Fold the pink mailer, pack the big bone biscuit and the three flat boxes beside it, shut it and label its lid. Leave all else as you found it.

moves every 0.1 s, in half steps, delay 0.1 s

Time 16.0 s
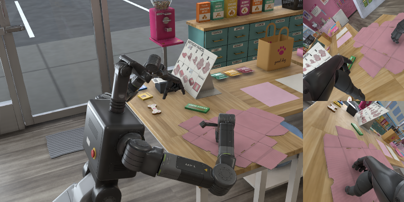C526 R572737605500600502505498600062t515509625i521586626m504586625r488586622l472588609e558711507 L519696664500600500410500457072t515512623i515395624m506456582r489460576l480462578e453701690

Rt504496500 Lm500500494r500500498l500500493
Lm500500496r500500497l500500497
Rt504495499 Lr500500498l500500498
R497502497t501502500i500496500m500496500r500496500l500498500 L503498490t500496501i500510502r500500497
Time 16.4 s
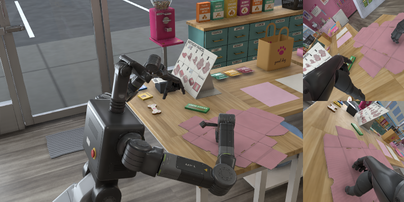C526 R572737605500600502505498600062t515509624i521586626m504586625r488586622l472589609e558711507 L519696664500600500410500457072t515512623i515395624m506456575r490460568l479461561e453701690

R499492498t500509500i500490500m500490500r500490500l500492500 L510502473t500490501i500516501e510490499
R504482501t500512500i500489500m500488500r500488500l500491499 L517506456501498497500t500489501i500516497e516478499
R510480503502498499500t499511500i500488500m500488500r500488500 L521510440503496497500t500488500i500512491e525472498
R516488505502494499500t500510500i500494500m500495500r500493500l500493499 L525516430503496497500t500490495i501511483e534470495
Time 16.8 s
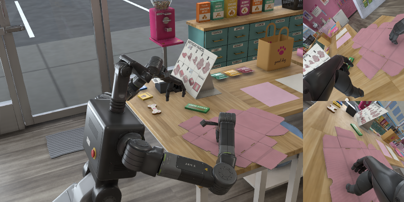C526 R572735605500600502505498600043t515517624i521576626m504575625r488576622l473579610e558710507 L522697658501600500410501456053t515502624i515412623m506456574r490460567l479461560e455699690

R525492504500492500500t500508500i500494500m500495500r500495500 L527518425501496496500t500488488i501510486e541468490
R531494504500492500500t500502500i500496500m500496500r500496500l500494500 L529522424501496496500t500488483i500503492e544468487
R537494502500492500500i500499500m500499500l500495500 L530526428501496496500t501490487i500502498e547468484
R539494501500492500500t500509498i500494499m500497499 L529530431501496496500t499496498i500505499m500500499r500500499e547468482
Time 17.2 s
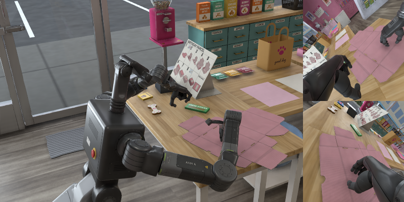C526 R578734607500600502499498600029t515524624i521568626m504569625r488569622l472573609e559708510 L528702643503600502411504454032t516486611i516422608m506456574r490460567l479461560e464692688

R543496502500492500500t500501500i500499500m500499500l500499500 L528534435501496497500t499502502i500500499m501500500e546470480
R546494503500492500500t500503500i500497500l500499500 L529534437501496497500t500500499i500501499m501500500e547468475
R547498503500492500500t500497501i500502500 L528534440502496495500t501493496i501504499m500500498r500499498l500499498e546466474
R547500501499492498500 L527536442502496495500t501498496i500500501m499500500r500499500l500499500e545468472
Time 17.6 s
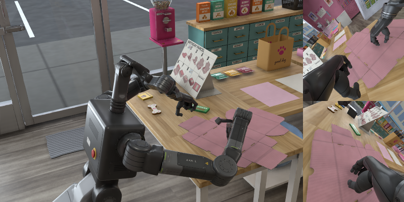C526 R587734607499600501493499600025t515527624i521566625m504567625r488568622l472570609e560706515 L535709630505600503413506451029t516485609i516424607m507456574r490460566l479461560e474685684

R545498501499492498500t500499500 L526538447502496495500t500499500i500502500e544468468
R541496503500492500500 L524544447502496495500t500502500i499497501r500500501l500500501e545476463
R540498505500492500500 L522550448502494495500t500501500
R534500507499492498500 L521550450502494495500e549512458
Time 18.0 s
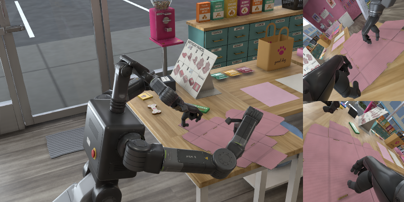C526 R597734608499600501487499599026t515526624i521567625m504567625r488568622l472570609e560703522 L541718619509599506415510449026t516482607i516425607m506456574r490459566l478460559e483679677

R528506507 L521550457501496496500t500500499i500499500e543502460
R519510506499498498500 L519544464501496496500
R512516504 L513536470501496497500
R508512504500500500500 L507526478501498497500
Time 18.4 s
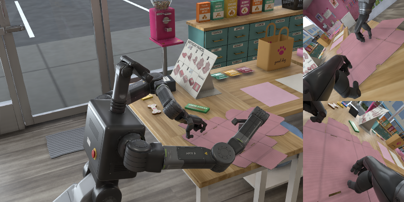C526 R603736610499600501484499599026t515526624i521567625m504567625r488568622l472570609e559700529 L545728611511599507417513446027t516482606i516424608m506456574r490460566l478460559e493680669

hold
L499502498e499498498
hold
hold
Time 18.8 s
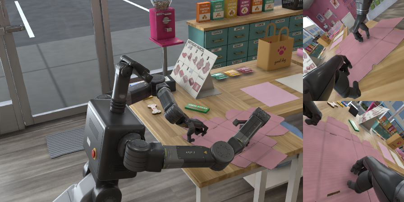C526 R604737610499600501484499599027t515526624i521567625m504567625r488568622l472570609e559700531 L546731609512599508418514445027t516482606i516424608m506456574r490460566l478460559e495682666

hold
hold
R498500501
R499500503 L496496501
hold
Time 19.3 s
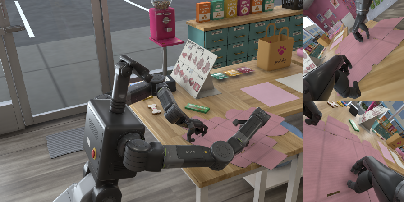C526 R604737610499600500484499599027t516526624i521567625m504567625r488568622l472570609e559700531 L546731609512599508418514445027t516482606i516424608m506456574r490460566l478460559e495681666

hold
Rt499502500
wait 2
Rt499502500
R500502500
R502504499499500498500
R499506498t498503500
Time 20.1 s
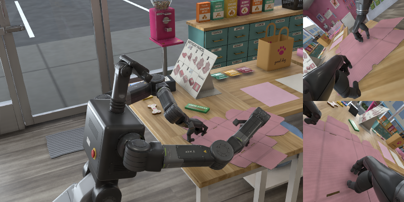C526 R604737610499600500484500599027t516525625i521567625m504567625r488568622l472570609e559699531 L546731609512599508418514445027t516482606i516424608m506456574r490460566l478460559e495681666

hold
hold
Rt497502500
R500508500
hold
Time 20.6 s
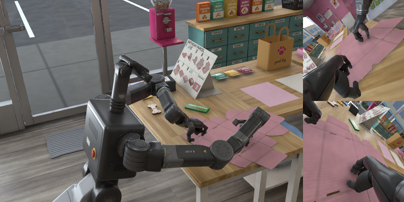C526 R604737610500600500484500599026t516526625i521567625m504567625r488568622l472570609e559699531 L546731609512599508418514445027t516482606i516424608m506456574r490460566l478460559e495681666

Rt496502499
hold
L500502500500498500500
L503512501500496500500
Rt496502499 L505522502500494500500
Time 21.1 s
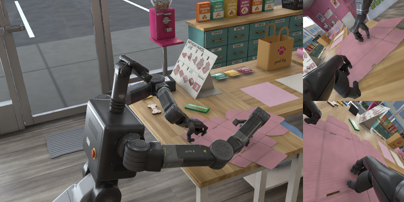C526 R604737610500600500484500599026t516526624i521567625m504567625r488568622l472570609e559699532 L546731609512599508418514444027t516482606i516424608m506456574r490460566l478460559e495682666

L506524504498492501500
L506524504498492501500
Ri500500501 L506526504499492503500
R499506498 L503522503501494502500
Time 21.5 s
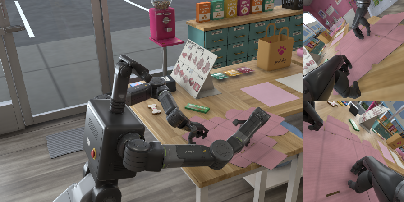C526 R604737610500600500484500599025t514527624i521567625m504567625r488568622l472570609e559699532 L548737610511599508421513440027t516482606i516424608m506456574r490460566l478460559e496685665

Rt499500500i500501501 L501512502500496500500
R499508496500500500500t501499501
Rt503499501
Rt503498501i500503501
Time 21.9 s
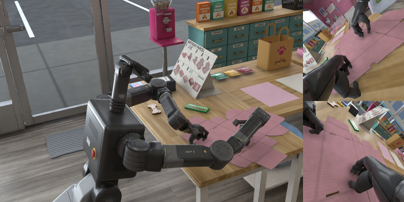C526 R604737611500600501484499599023t512528624i521566625m504567625r488568622l472570609e559700531 L548740610510599508423513438027t516482606i516424608m506456574r490460566l478460559e496687665

R499508498i500503500
Rt504497501 L500500500
L500502500
Rt504496501 L500506500
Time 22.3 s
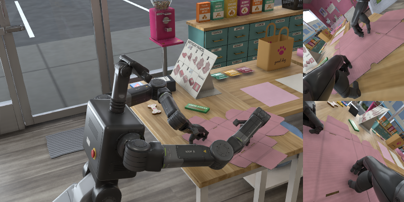C526 R604737611500600501484499599024t514528624i521568625m504567625r488568622l472570609e559699532 L548740610510599508423513438027t516482606i516424608m506456574r490460566l478460559e496687665

L499506498
L499506498
Rt504495501 L500504500
L500504500
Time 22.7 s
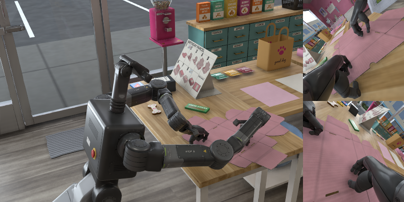C526 R604737611500600501484499599025t514528624i521568625m504567625r488568622l472570609e559699532 L548741610510599508423513438027t516482606i516424608m506456574r490460566l478460559e496688664

L498506501e502498499
Rt504495501 L497506499
Rt504495501 L500498500
Rt505494501 L500498500
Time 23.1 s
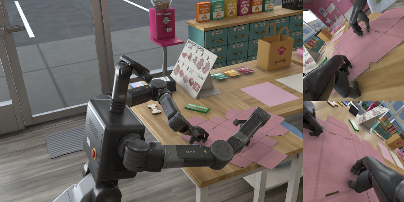C526 R604737611500600501484499599025t514527624i521568625m504567625r488568622l472570609e559700532 L548742610510599507423513438027t516482606i516424608m506456574r490460566l478460559e497688664

Ri500500501
hold
hold
Rt501497501
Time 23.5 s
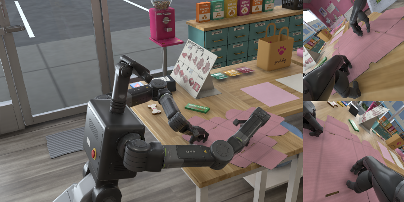C526 R604737611500600501484499599028t518524625i521567626m504567625r488568622l472570609e559700532 L549742610510599508423513438027t516482606i516424608m506456574r490460566l478460559e497688664

Ri500501500
Rt499499501
Rt499499500 L501500504
Rt498499500i500500499 L504500505t500501501
L507500508500498500500
Rt498499500 L506500506
Rt498499500 L506500506
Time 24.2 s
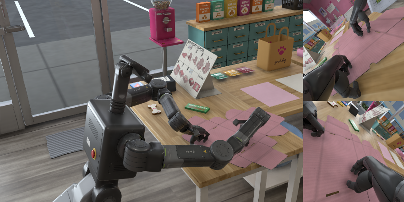C526 R604737611500600500484500599028t517525625i521568625m504567625r488568622l472570609e559700532 L549742611510599508423513438028t516483607i516424608m506456574r490460566l478460559e496688665

Rt497500500 L504500505
L505500507
L506500506
Rt496500500 L506500506
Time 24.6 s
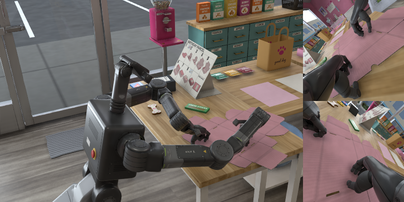C526 R604737610500600500484500599028t517525625i521568625m504567625r488568622l472570609e559700532 L550742612510599508423512438028t516483607i516424608m506456574r490460566l478460559e496688665

Rt497500500 L497500499t501499499
Rt497500500
Lt500499499
Rt497501500
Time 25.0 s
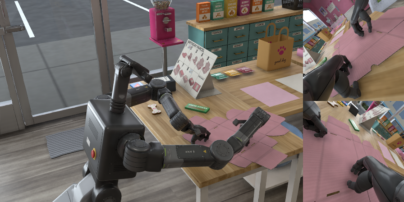C526 R604737610500600500484500599027t516525624i521568625m504567625r488568622l472570609e559700532 L550742612510599508423512437027t517482606i516424608m506456574r490460566l478460559e496688665

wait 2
L501500502
L503500503500502500500
Rt497501500
hold
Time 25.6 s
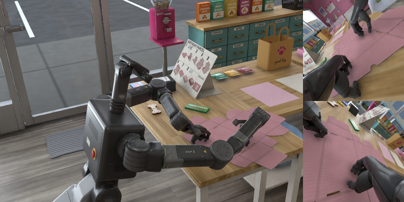C526 R604737610500600500484500599027t515526624i521568625m504567625r488568622l472570609e559700532 L551742612510599507422512438027t516482606i516424608m506456574r490460566l478460559e496688665

Rt497501500
Lt500501500
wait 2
L501500502
hold
L503498501t499500500
L503496503
L503494501t499499500
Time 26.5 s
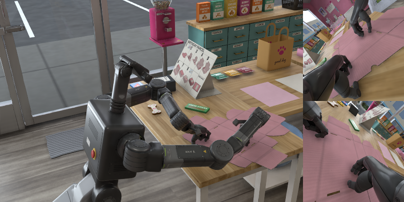C526 R604737610500600500484500599026t515526624i521568625m504567625r488568622l472570609e559700532 L551742613510599508422512438028t516483607i516424608m506456574r490460566l478460559e496688666

L501492502
Rt499500500 L500490500
L501490502
L501490502t501499500
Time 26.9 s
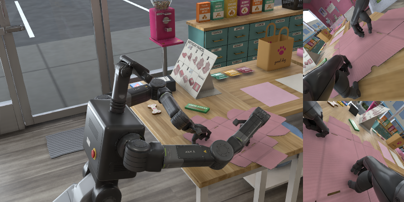C526 R604737611500600500484500599026t514527624i521568625m504567625r488568622l472570609e559700532 L552741613510599508422513438028t515483607i516424608m506456574r490460566l478460559e495687666

L501490502t501500500
Rt500499500
hold
Rt501500500
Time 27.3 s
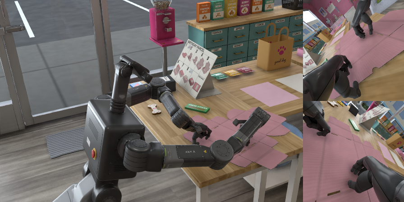C526 R604737611500600500484500599026t514527624i521568625m504567625r488568622l472570609e559700532 L552739614510599508422513438027t516482607i516424608m506456574r490460566l478460559e495687666

hold
Rt501500500
L499496498500504500500
L499490496502510499500
Rt501499501 L496482495501518497500
Rt502499501i500499501 L495478493501524496500
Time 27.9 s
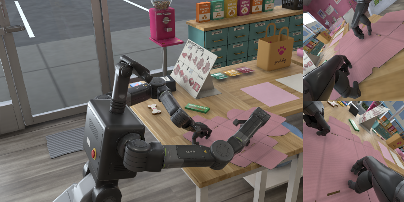C526 R604737611500600500484500599026t514527624i521568625m504567625r488568622l472570609e559700532 L552738613511599508420513442027t516482607i516424608m506456574r490460566l478460559e495686666

L495476491502528495500
L494476489502528495500e481480519
L495478491501530496500
Ri500501500 L495482491501530496500
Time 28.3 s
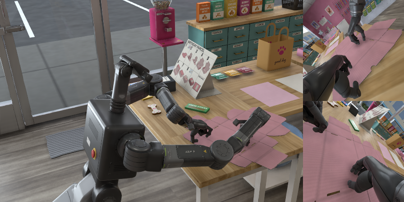C526 R604737611500600501484499599026t514526625i521567626m504567625r488568622l472570609e559700532 L551734611515599507410517459027t516482607i516424608m506456574r490460566l478460559e492683670

Rt502499500 L497484491501528496500
Ri500501499 L499484490502528495500
Rt503499500 L497488491502530495500
L495492491501530496500
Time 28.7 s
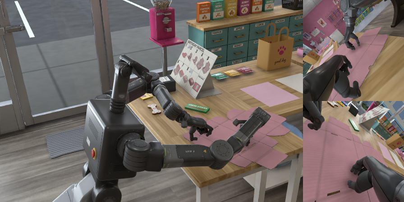C526 R604737611500600501484499599026t514527624i521567625m504567625r488568622l472570609e559699532 L551731609520598504404520479027t516482607i516424608m506456574r490460566l478460559e487681674

L494494489498528494500
L496496489498528494500e476500521
L497496491497528492500
L497494492497528492500
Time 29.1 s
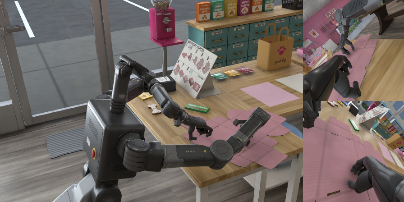C526 R604737611500600500484500599026t514527624i521568625m504567625r488568622l472570609e559699532 L551730607524597500403524499027t516482607i516424608m506456574r490460566l478460559e482681678

L497494492497528492500
L497496491497528492500
R497508497t503498501 L496498489497528492500
L497500491498528494500
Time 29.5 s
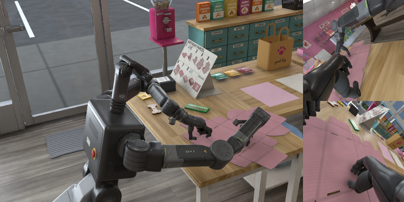C526 R604737611500600500484500599026t514527624i521568625m504567625r488568622l472570609e559700532 L550729605528596493406529518027t516482607i516424608m506456574r490460566l478460559e477682682

L499500490500528494500e481496511
Rt504498501 L499498490497528492500
L498496488497528492500
L497498492498526494500
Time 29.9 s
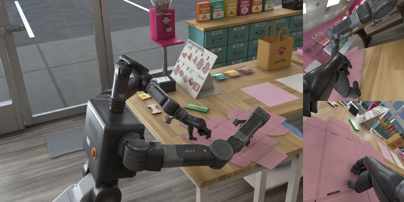C526 R604737611500600500484500599026t515527624i521568625m504567625r488568622l472570609e558699532 L550729602531594486413534537027t516482607i516424608m506456574r490460566l478460559e472682684

L499498492498522494500
L500498494498518494500
R497510497 L499498496499512496500
hold
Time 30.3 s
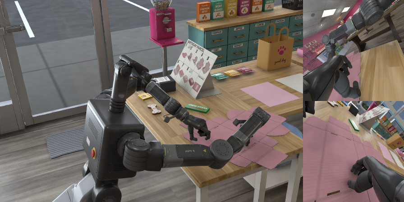C526 R604737611500600500484500599026t515527624i521568625m504567625r488568622l472570609e558699532 L550729601532593480421538549027t516482607i516424608m506456574r490460566l478460559e470681686

R497508497 L499498498
hold
hold
Rt504497501
hold
hold
L499500496
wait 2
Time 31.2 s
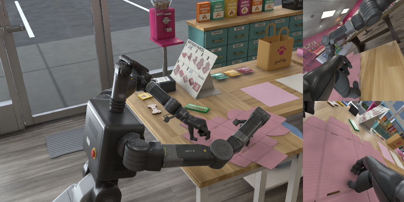C526 R604737611500600500484500599026t515526625i521568625m504567625r488568622l472570609e558699532 L550729601532593480422538550027t516482607i516424608m506456574r490460566l478460559e470681686

Rt505497500 L497498499
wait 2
Lt514493503i500493502m500500506r500501501
Lt537476501i501473509m499490532r500502515l501501506
Rt504498501 Lt550455491i505448500m498447551r497477547l497492530
